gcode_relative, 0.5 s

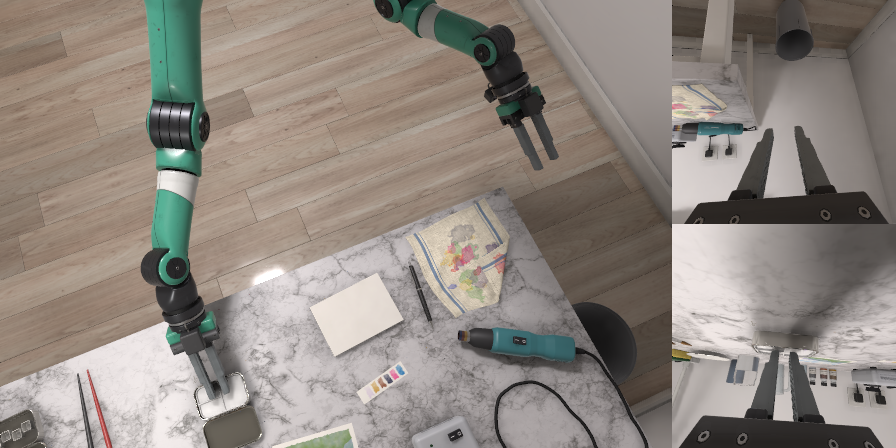R 599 -386 34, 82 1 -58, -2 100 -1, 14. L 404 348 83, 83 22 -50, -26 97 0, 30. Base. Camera 700 -197 989, -32 11 -94, 34 94 0

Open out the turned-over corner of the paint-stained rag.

T1 G91 G1 X-15.6 Y20.4 Z24.1 A0.1 B-1.8 C-0.2 S14.2
T2 G91 G1 X12.1 Y-39.0 Z-2.3 A0.4 B-0.4 C-1.5 S30.1
